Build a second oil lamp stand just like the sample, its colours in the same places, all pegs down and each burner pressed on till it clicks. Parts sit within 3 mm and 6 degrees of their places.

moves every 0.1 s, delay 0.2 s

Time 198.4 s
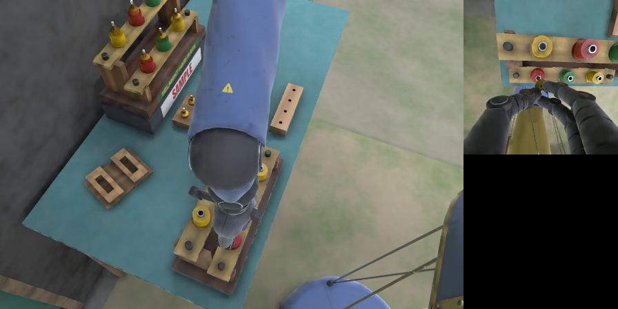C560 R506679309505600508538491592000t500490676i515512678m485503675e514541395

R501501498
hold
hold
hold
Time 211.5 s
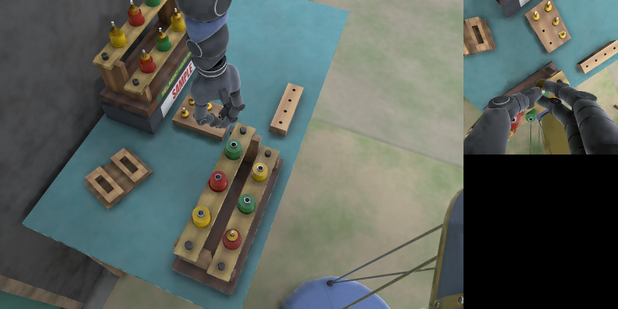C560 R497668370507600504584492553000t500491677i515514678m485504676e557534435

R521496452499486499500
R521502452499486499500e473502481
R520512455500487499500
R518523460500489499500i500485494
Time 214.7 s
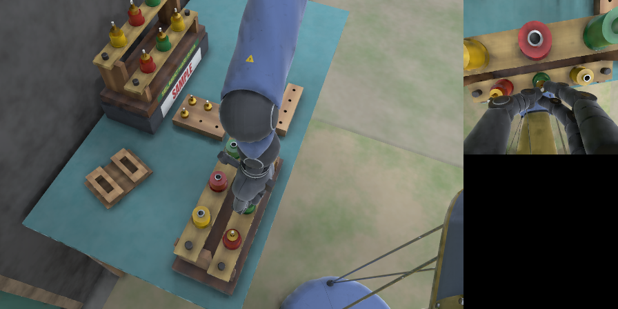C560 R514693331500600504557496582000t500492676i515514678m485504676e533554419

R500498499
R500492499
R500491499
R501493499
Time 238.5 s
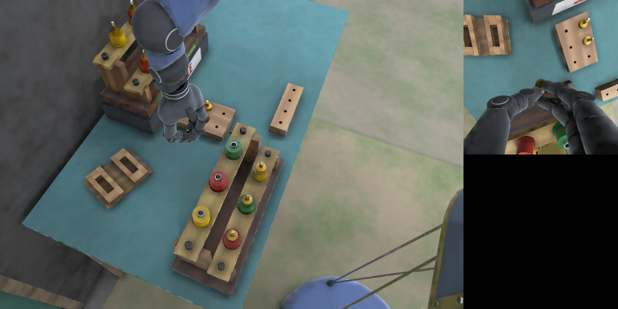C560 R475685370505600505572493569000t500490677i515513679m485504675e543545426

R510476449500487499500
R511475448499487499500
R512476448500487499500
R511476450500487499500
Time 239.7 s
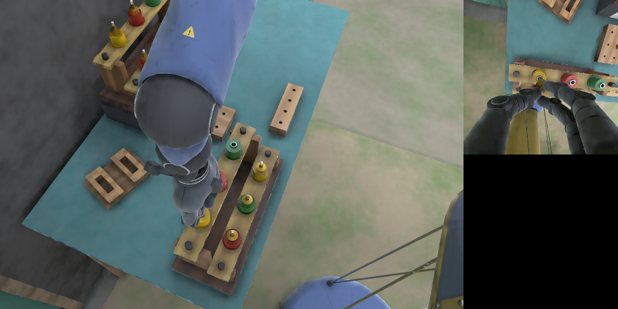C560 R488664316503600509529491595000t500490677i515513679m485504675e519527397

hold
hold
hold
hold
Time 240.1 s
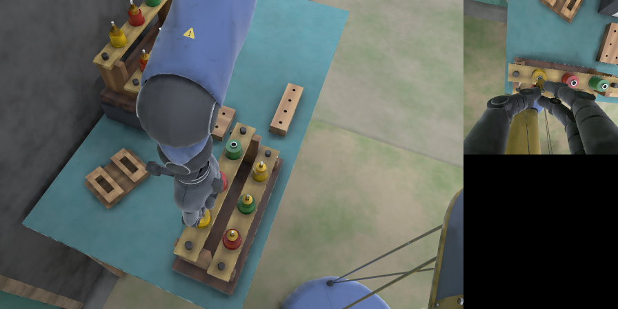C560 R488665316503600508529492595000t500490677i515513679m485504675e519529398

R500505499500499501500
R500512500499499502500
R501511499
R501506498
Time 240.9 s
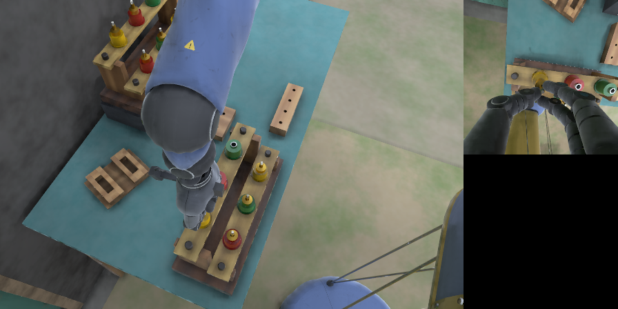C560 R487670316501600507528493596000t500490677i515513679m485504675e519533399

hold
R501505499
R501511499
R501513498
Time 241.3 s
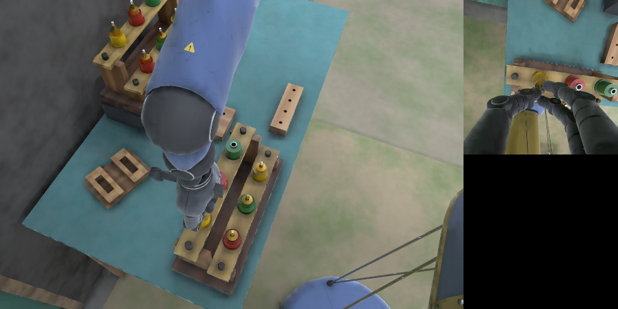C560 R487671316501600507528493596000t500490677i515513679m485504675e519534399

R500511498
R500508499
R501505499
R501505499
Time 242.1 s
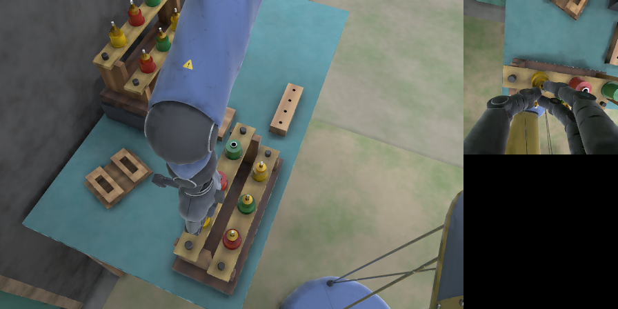C560 R488677316501600507528493596000t500490676i515513678m485504675e517539398

R500493498
R501495498
hold
hold
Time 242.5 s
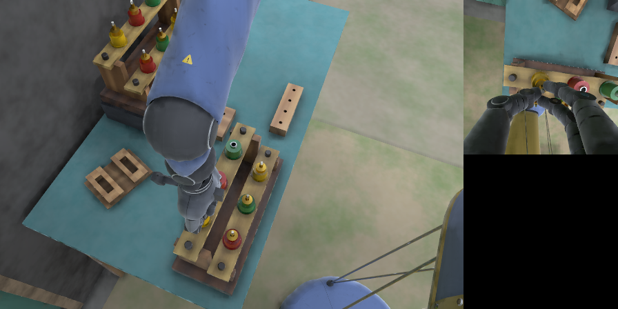C560 R488675316501600507528493596000t500490676i515513678m485504675e518536398

hold
R500502498
R500505498
R500504498
R500501498
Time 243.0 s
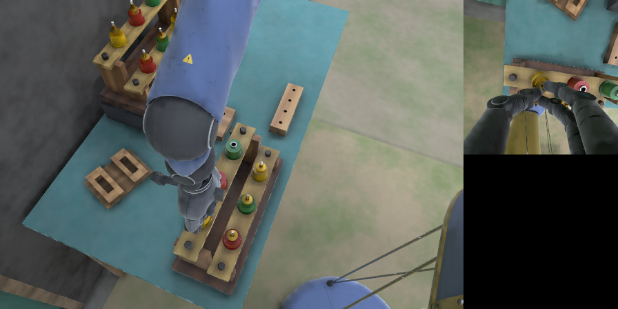C560 R487676316501600507528493596000t500490676i515513678m485504675e517537398

hold
hold
Rt500506498i500492498m500499500
R500500499t500501500i500499500m500499500
Rt500498500i500502500m500502500
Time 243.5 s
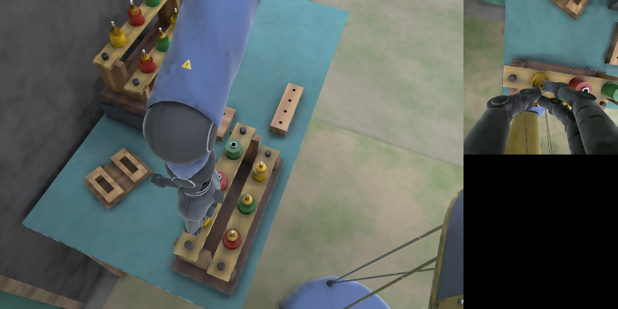C560 R487677316501600507528493596000t500490676i515513678m485504675e517538398

Rt500497500i500503500m500503500
Rt500496500i500504500m500504500
R501499498t500490500i500508500m500510501
Rt500489500i500512500m500513502
Rm500513503
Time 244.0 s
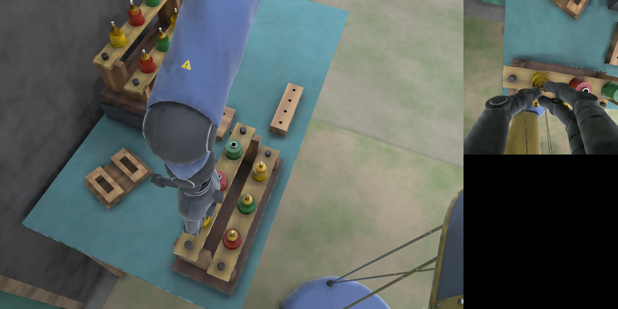C560 R487677316501600507528493596001t500487677i515515678m485506675e517538398

Ri500502500m500509502
hold
R500494499i500497500
R500487499m500501500
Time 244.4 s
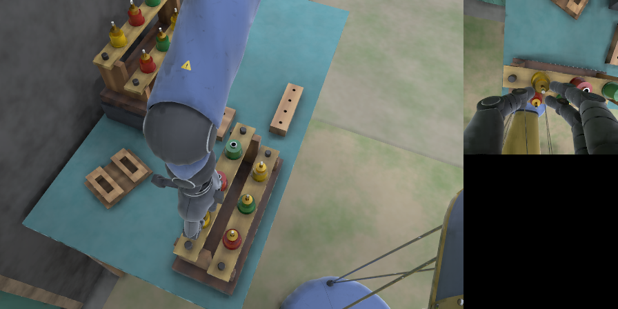C560 R487677316501600507528493596024t500477677i515526678m485520678e517538398

R501478503500501500500m500501500
R501470511500503500500
R500474525501507500500
R499486541501512499500e526492528
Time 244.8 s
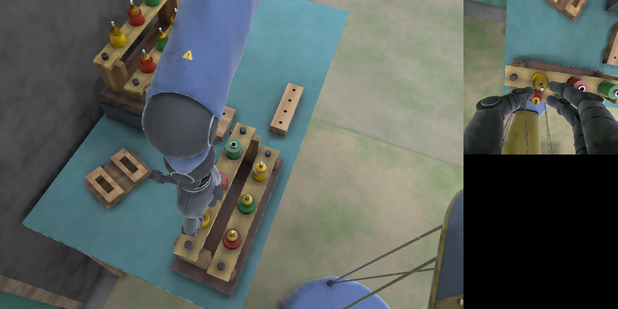C560 R487672317501600507529493596024t500476677i515523678m485522678e519534399

R499500550500514499500e530502534
R498509552500514499500e529509533
R498514552500515500500e528513530
R499516550501515500500
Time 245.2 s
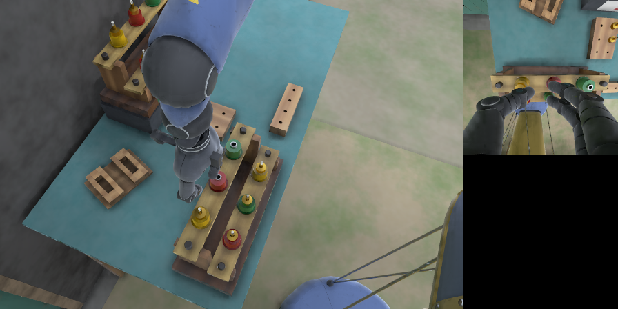C560 R487666333502600507543493590024t500476677i515523678m485522678e530530411

R500518548501513500500
R499520548501513500500
R499521548501514500500
R499521548501514500500e521517519
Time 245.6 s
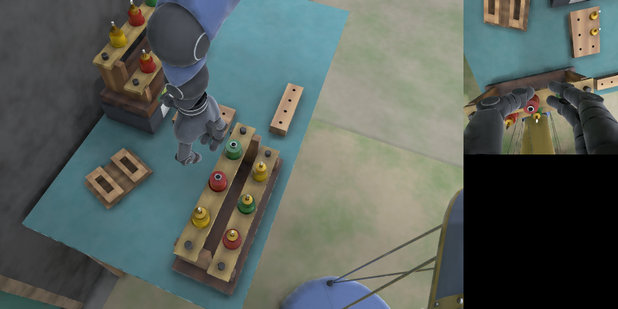C560 R485674356505600506562493578024t500476677i515523678m485522678e541536424

R500521549500514500500e522516518
R500521549500513500500e522516517
R500521548501513500500e518518514
R499520548501514501500e516518512
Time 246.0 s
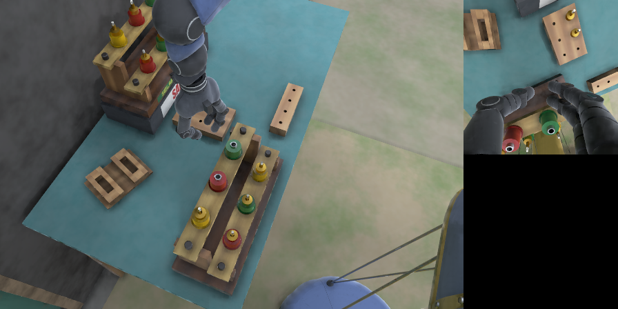C560 R484684378507600504577492563024t500476677i515523678m485522678e551543432

R498520548501514501500
R499521548501513501500
R499521548501513500500
R499521547501513500500
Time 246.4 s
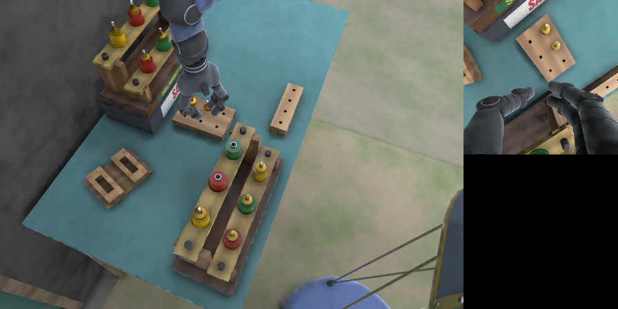C560 R483695400508600503589492546024t500476677i515523678m485522678e559550438

R500521540501512501500
R500520529501509501500
R500515516501505501500e498512500
R500509505
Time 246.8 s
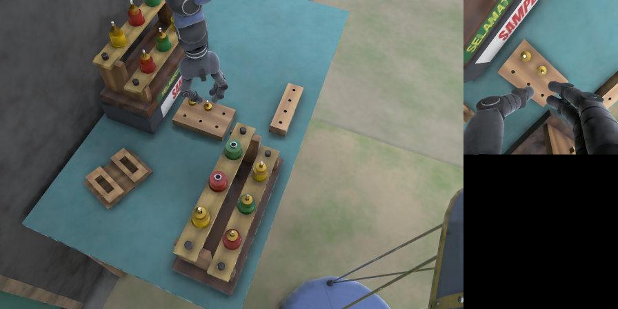C560 R483705421509600501596491528024t500476677i515523678m485522678e563558441

R500503499
R500500498
hold
hold
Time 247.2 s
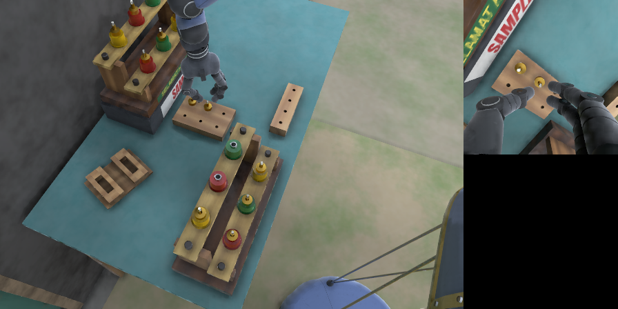C560 R482710426508600501597492523024t500476677i515523678m485522678e563561441

hold
R501507497
R501515496499500500500
R501516497
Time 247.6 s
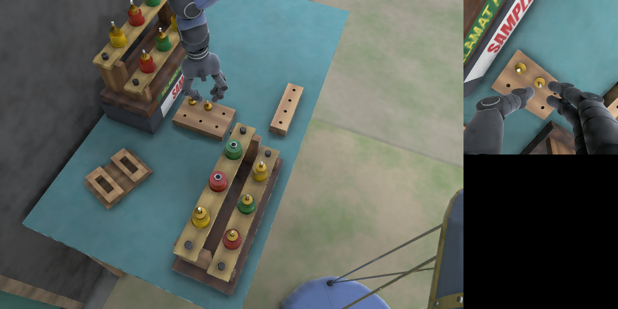C560 R482711426508600502597492523024t500476677i515523678m485522678e563561441

R501513498
R501509498
R501504499
hold
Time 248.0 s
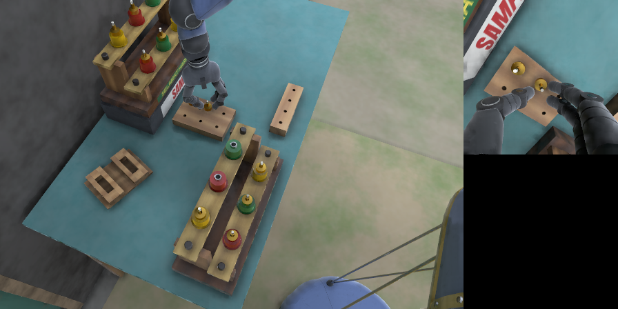C560 R482719425508600500597492523024t500476677i515523678m485522678e561566440

R501499499
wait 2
Rt500505500i500496500m500496500
Ri500495500
Rt500505500i500495500m500495500
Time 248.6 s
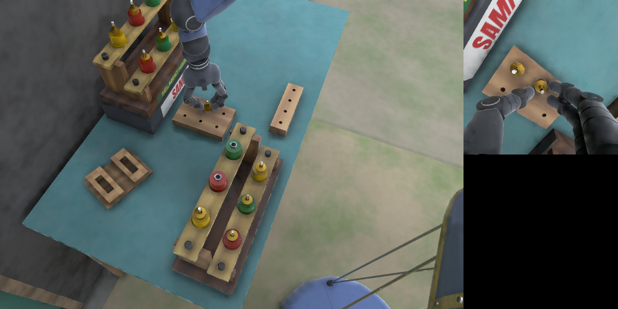C560 R482720425508600500597492523024t500477677i515523678m485522678e561567440

Rt500505500i500495500m500495500
Rt500505500i500495500m500495500
Rt500505500i500495500m500495500
Rt500505500i500495500m500495500
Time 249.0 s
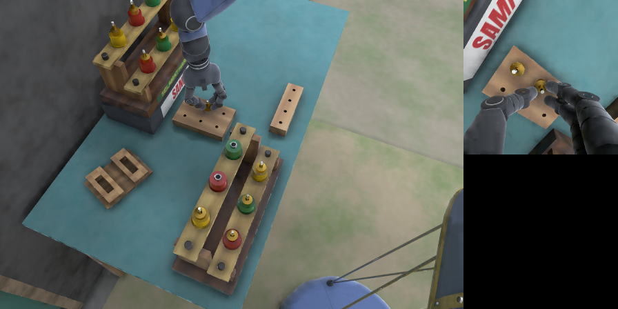C560 R482720425508600500597492523012t500483677i515517678m485517678e561567440

Rt500505500i500495500m500495500
Rt500503500i500498500m500495500
Rt500500499i500500499m500495500
Rt500504498i500496498m500499499
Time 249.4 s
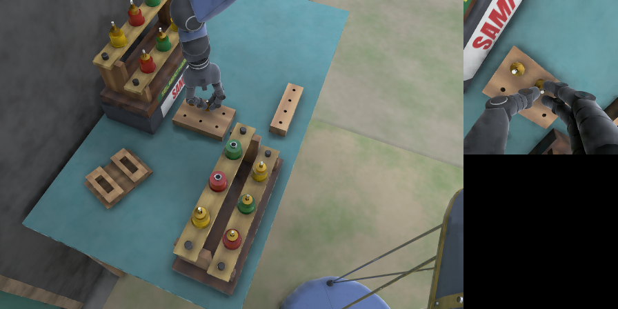C560 R482720425508600500597492523002t500488677i515513679m485511678e561567440

Rt500509496i500492497m500496498
Rt500514494i500488496m500493496
Ri500488495
Ri500487495
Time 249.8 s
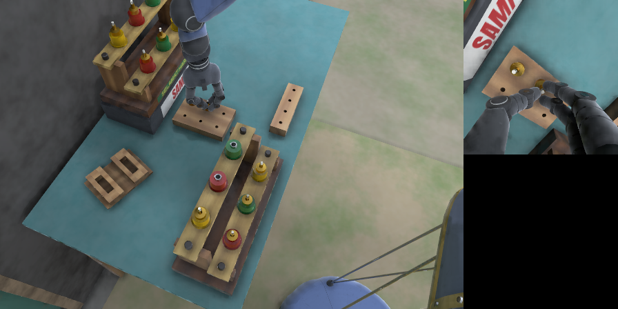C560 R482720425508600500597492523000t500489676i515513678m485507677e561567440

hold
hold
R500496498
R500493498
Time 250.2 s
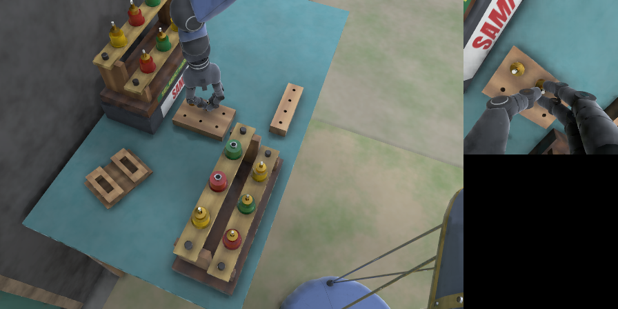C560 R482720425508600500597492523000t500490676i515513678m485504675e561567440

R501487499
R501482499
R500478499
R500476496500499500500
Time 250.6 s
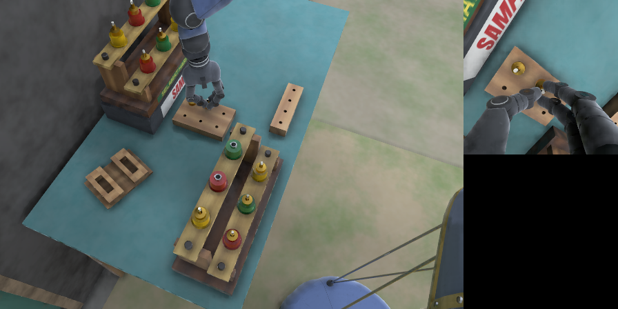C560 R482717425508600501597492523000t500490676i515513678m485504675e562566440

R502472485500496500500e501483501
R504469471500493500500
R505469461500490499500
R506471454500487499500
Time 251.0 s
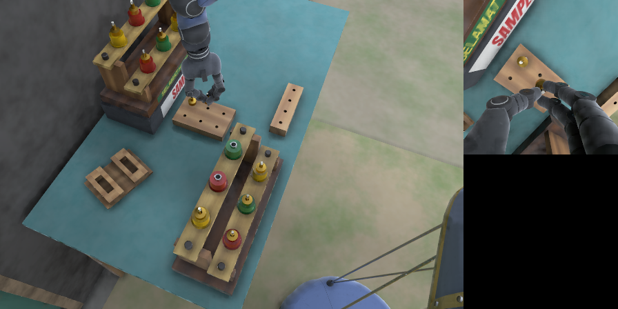C560 R483706421507600501596493527000t500490676i515513678m485504675e564559441

R507473451500487499500
R507474452500487499500
R507473452500487499500e485483490
R507472451500487499500
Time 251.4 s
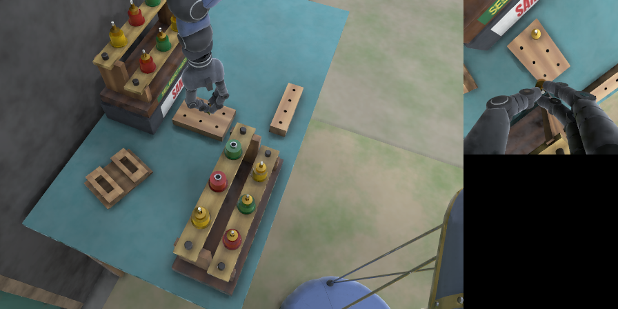C560 R486694401507600503589492545000t500490676i515513678m485504675e562551440

R506472451499487499500
R507473452499487498500
R507473451500487498500
R506472451500487499500e480482483
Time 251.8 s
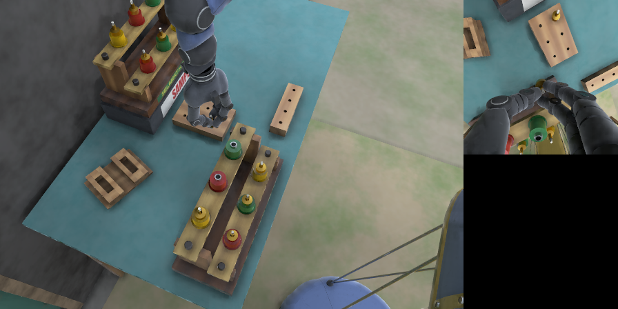C560 R489683381507600504578492561000t500490676i515513678m485504675e557543436

R507473451500487499500
R507473451500487499500
R507473451499487499500
R507474452500487499500
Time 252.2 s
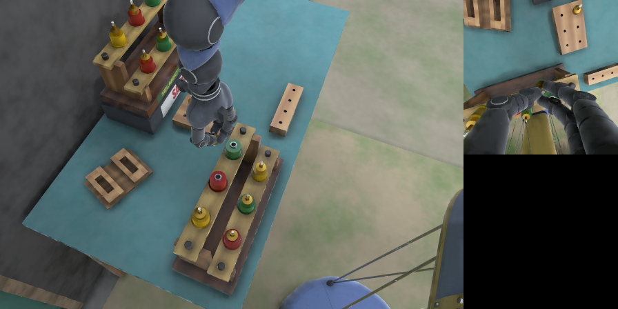C560 R493672360507600507564490576000t500490676i515513678m485504675e548535428

R506483460500489499500e479489479
R505494469500492499500e484495486
R502501483499495500500
R501504494
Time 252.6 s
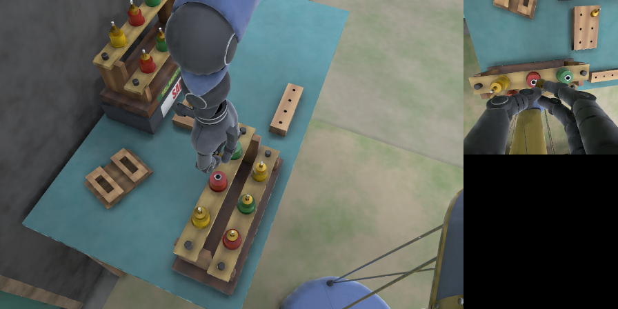C560 R496663342506599508550490586000t500490676i515513678m485504675e538528418

R501503499
R501501499
hold
hold
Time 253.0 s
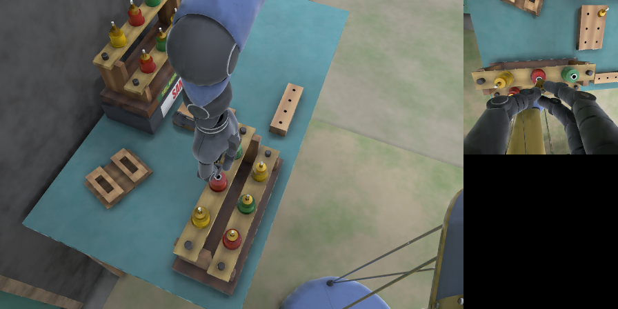C560 R496665340506600508547491588000t500490676i515513678m485504675e536529416

hold
hold
R500505498499501501500
R500511498498501501500
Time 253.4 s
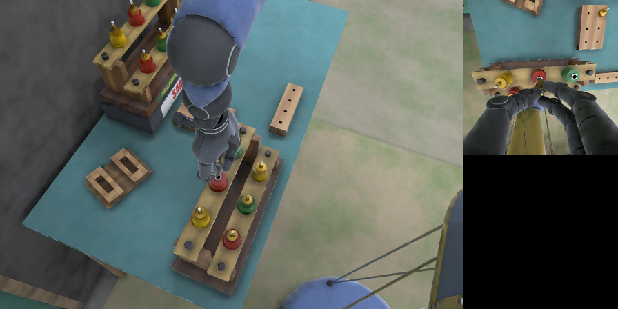C560 R496665339506600508547491588000t500490676i515513678m485504675e535529416

R500510499
R500505499
R501503498500500501500
R501503498
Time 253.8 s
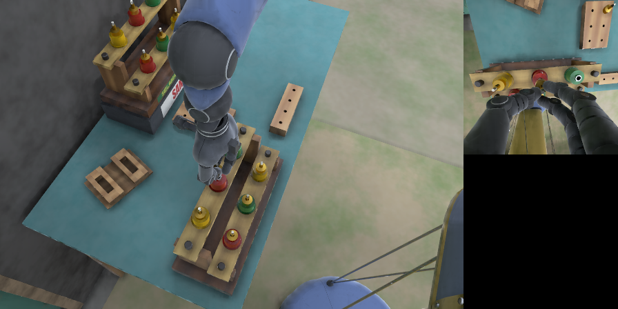C560 R496669339505600506548493587000t500490676i515513678m485504675e536532418

Ri500486495
hold
hold
R500505498
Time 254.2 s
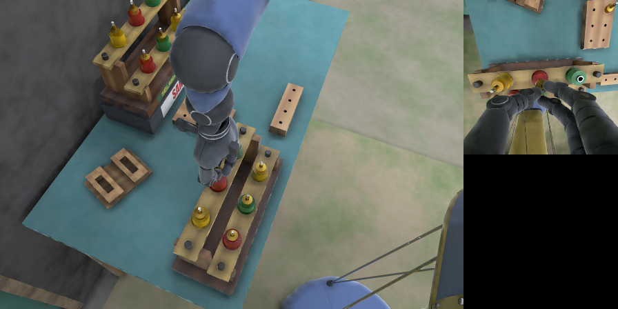C560 R496671339504600506548493587000t500490676i515513678m485504675e536534418

R500511498
R501513498
R501510499
R501508499
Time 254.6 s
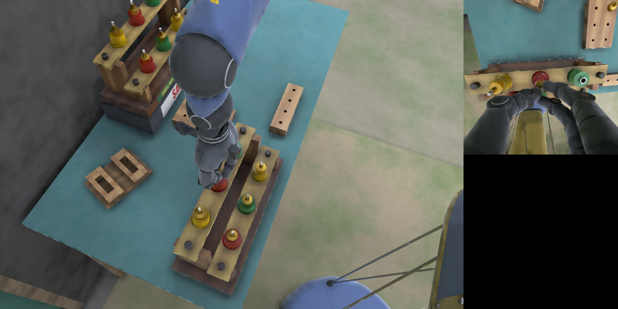C560 R496674339504600505548493587000t500491676i515513678m485504675e535536418

R501509499t500512494i500488495
R502510499
R501503499e501502501
R501498499
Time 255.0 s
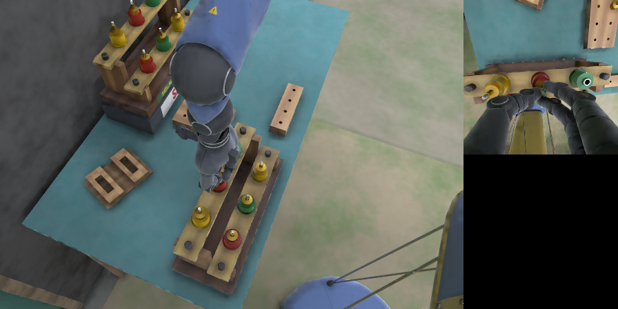C560 R496677339504600506548493587000t500491675i515513678m485504675e534539417

R501492499
R501491499
R501492498
hold
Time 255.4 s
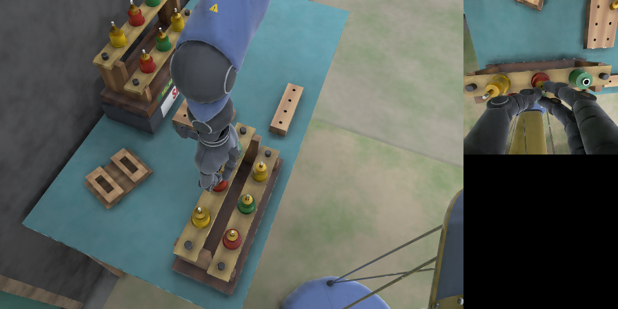C560 R496676339504600506548493587000t500491675i515513678m485504675e534538417

R500497498
hold
hold
R501502499
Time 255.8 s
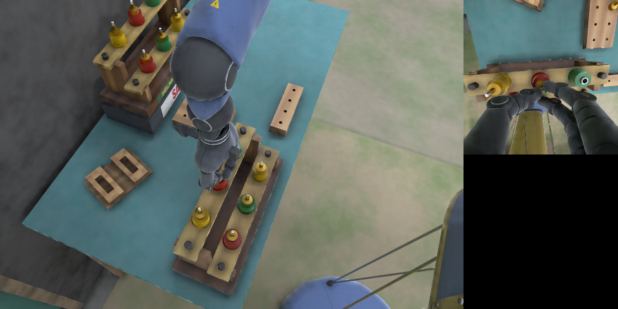C560 R496675339504600506548493587000t500491675i515513678m485504675e534537418

R501505498
R501504498
R500501498
hold
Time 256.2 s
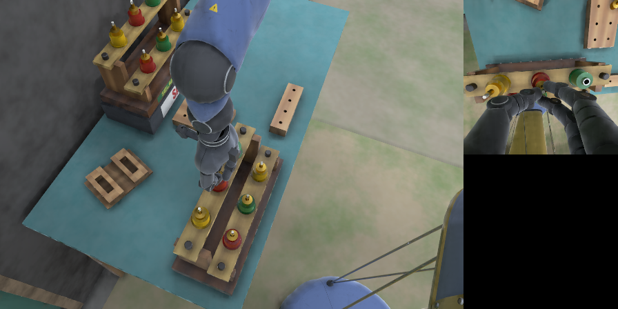C560 R496677339504600506548493587000t500491675i515513678m485504675e534538418

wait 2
Rt500506498i500493498m500498499
Rt500499500i500499500m500499500
Rt500498500i500502500m500502500
Rt500497500i500503500m500503500
Rt500497500i500504500m500505500
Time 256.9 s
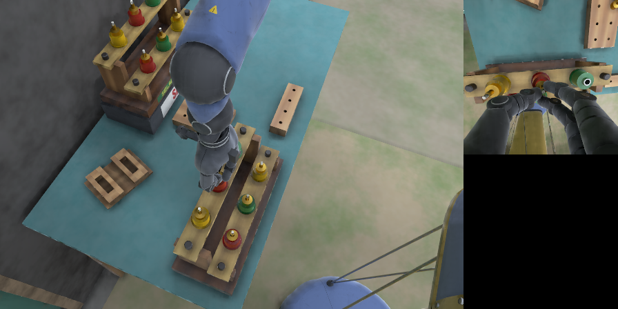C560 R496677339504600506548493587000t500491676i515514678m485504675e534538417

Rt500491500i500508500m500511501
Rt500489501i500508500m500514502
Rt500490501i500504500m500512502
Rm500508502
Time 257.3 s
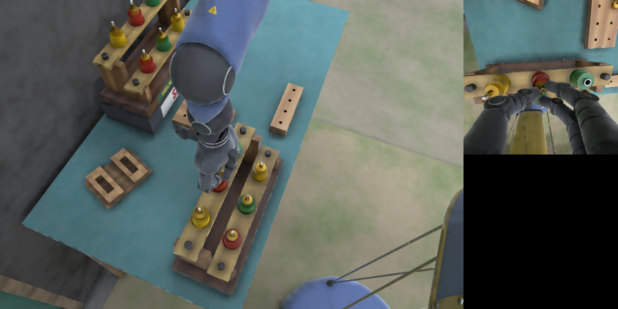C560 R496677339504600506548493587005t500486676i515518678m485509675e534538417

Rm500504501
R501494499
R501487499m500502500
R499479503500501500500
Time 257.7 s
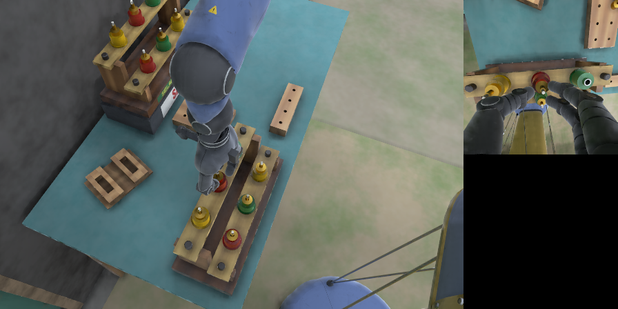C560 R496677339504600506548493587023t500477677i515522678m485521678e534538417

R497473513500503500500
R493478526500506500500e522485515
R489493539500510499500
R487506547500511499500
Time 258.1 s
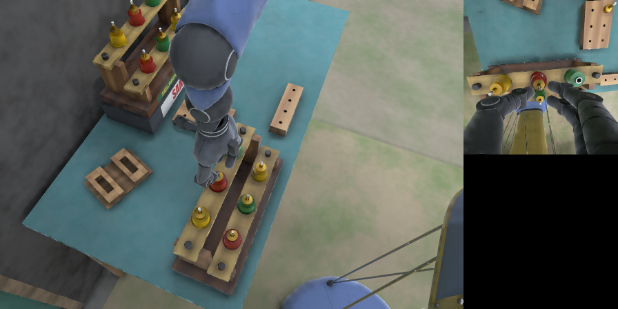C560 R495669342504600505550493586024t500476677i515522678m485522678e538533420

R487514549501511500500
R487517546501511500500
R488519545501511500500
R489521544501511500500e513515512
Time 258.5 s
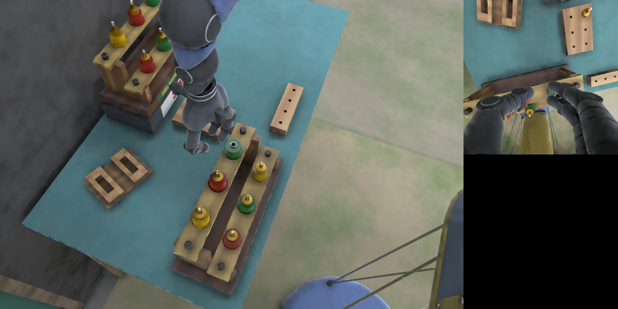C560 R489671361506600504563493578024t500476677i515522678m485523678e548534428

R488522544501511501500
R488521544501510501500
R488522544501510501500
R488522544501510501500
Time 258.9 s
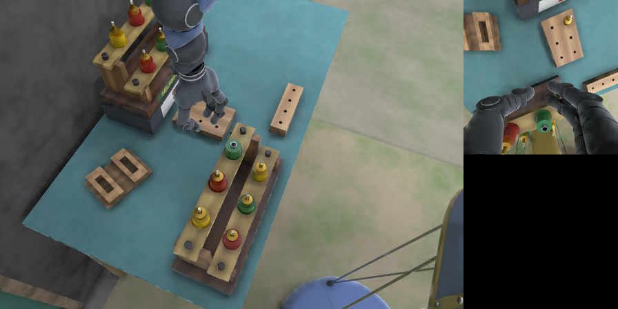C560 R483681381507600503575492566024t500476677i515522678m485523678e553541433

R489522545501511500500
R488522544501511500500
R488522544501510501500e499518501
R488522544501510501500e496518499
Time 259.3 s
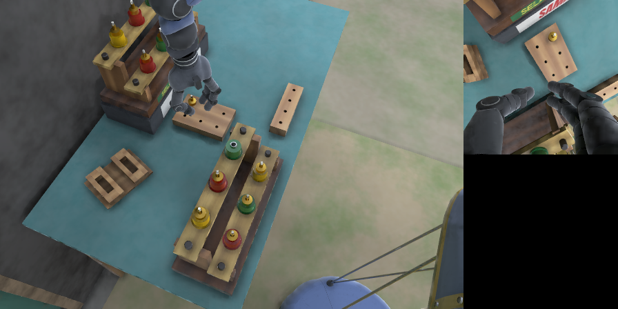C560 R477691402508600502584492553024t500476677i515522678m485523678e556549436

R488522544501510501500
R490522538502509501500
R493521526501507501500
R496516514501504501500
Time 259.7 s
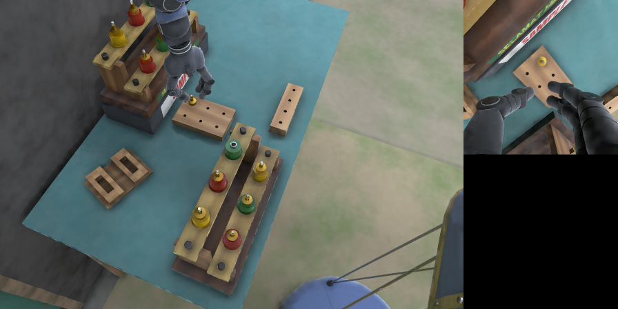C560 R472702422509600501592492539024t500476677i515522678m485523678e555556436

R499509505
R500502499
R501500498
hold
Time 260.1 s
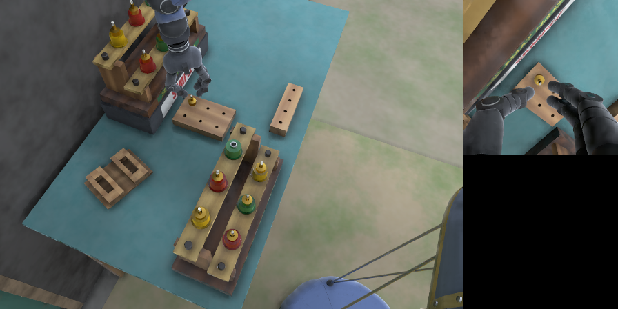C560 R469710430509600501594492533024t500476677i515522678m485523678e553563435

hold
hold
R500507499
R500515499
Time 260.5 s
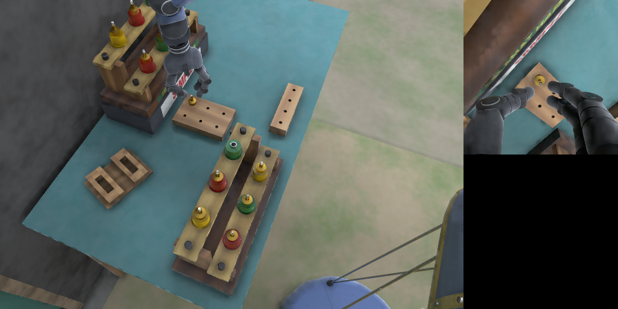C560 R469711430508600501594492533024t500476677i515522678m485523678e553563435

R500517499
R500513499
R501509498
R501504498
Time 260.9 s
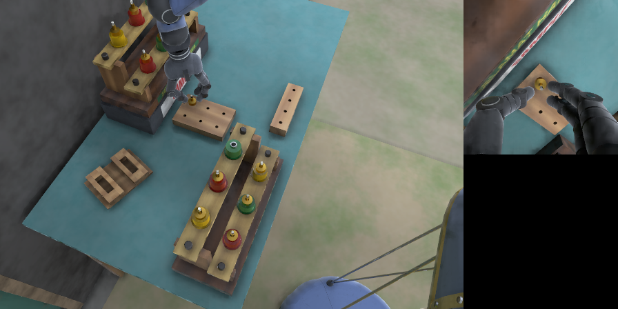C560 R469717430508600501594492533024t500476677i515522678m485523678e551567434

hold
R500498499
hold
hold
Rt500505500i500495500m500497500
